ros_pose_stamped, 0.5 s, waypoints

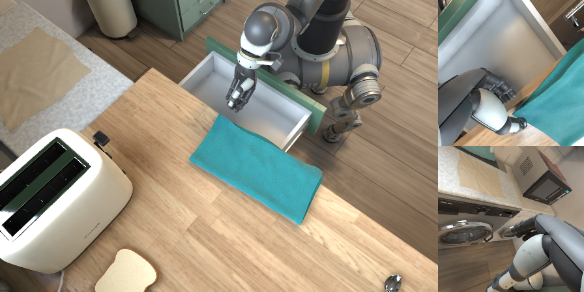R 550 23 1115, 0 0 -100, 100 0 0, 81, tips 13 -10 103, 18 89 104, 3 89 105, -11 90 102, -24 88 86. L 426 498 950, 62 64 -45, 31 33 89, 34, tips 13 -16 105, 18 -63 106, 4 -63 106, -10 -63 102, -23 -65 92. Camera 481 965 1696, -1 -43 -90, -99 9 -4
right_pose: {position: {x: 0.5501, y: 0.0226, z: 1.1146}, orientation: {x: 0.707, y: 0.707, z: 0.002, w: 0.001}}
right_gripper: {position: 0.0806}
right_thumb: {thumb_x: 0.0125, thumb_y: -0.0103, thumb_z: 0.1033}
right_index: {index_x: 0.0177, index_y: 0.0890, index_z: 0.1043}
right_middle: {middle_x: 0.0033, middle_y: 0.0895, middle_z: 0.1053}
right_ring: {ring_x: -0.0105, ring_y: 0.0899, ring_z: 0.1022}
right_little: {little_x: -0.0237, little_y: 0.0878, little_z: 0.0858}
left_pose: {position: {x: 0.4256, y: 0.4977, z: 0.9503}, orientation: {x: 0.318, y: 0.792, z: 0.483, w: 0.197}}
left_gripper: {position: 0.0343}
left_thumb: {thumb_x: 0.0129, thumb_y: -0.0160, thumb_z: 0.1047}
left_index: {index_x: 0.0178, index_y: -0.0629, index_z: 0.1056}
left_middle: {middle_x: 0.0035, middle_y: -0.0629, middle_z: 0.1056}
left_ring: {ring_x: -0.0103, ring_y: -0.0634, ring_z: 0.1022}
left_little: {little_x: -0.0231, little_y: -0.0648, little_z: 0.0916}

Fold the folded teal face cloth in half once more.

right_pose: {position: {x: 0.5502, y: 0.0226, z: 1.1147}, orientation: {x: 0.707, y: 0.707, z: 0.002, w: 0.001}}
left_pose: {position: {x: 0.3997, y: 0.5057, z: 0.9484}, orientation: {x: 0.318, y: 0.792, z: 0.483, w: 0.197}}
left_gripper: {position: 0.0417}
left_thumb: {thumb_x: 0.0128, thumb_y: -0.0127, thumb_z: 0.1047}
left_index: {index_x: 0.0178, index_y: -0.0659, index_z: 0.1056}
left_middle: {middle_x: 0.0035, middle_y: -0.0656, middle_z: 0.1052}
left_ring: {ring_x: -0.0106, ring_y: -0.0663, ring_z: 0.1022}
left_little: {little_x: -0.0232, little_y: -0.0677, little_z: 0.0920}
